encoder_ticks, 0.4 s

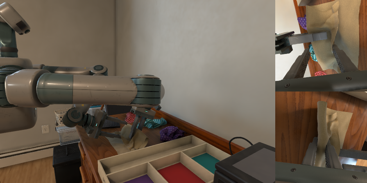R joints 90 35 -101 90 -70 93 -34, 555 -203 34, -40 2 -91, -91 4 40, 20. L joints 94 -21 -120 116 35 -112 49, 504 -166 71, 91 -4 -41, -40 2 -91, 66. Torso joints 582. Base. Camera 158 -876 423, 52 84 -18, 85 -52 2
3076,2447,904,3074,1252,3102,1664,20,3114,1813,687,3366,2451,770,2606,66,582,0,0,2048

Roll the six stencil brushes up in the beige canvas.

3075,2446,904,3072,1253,3103,1663,14,3114,1813,688,3366,2451,771,2606,66,582,0,0,2048
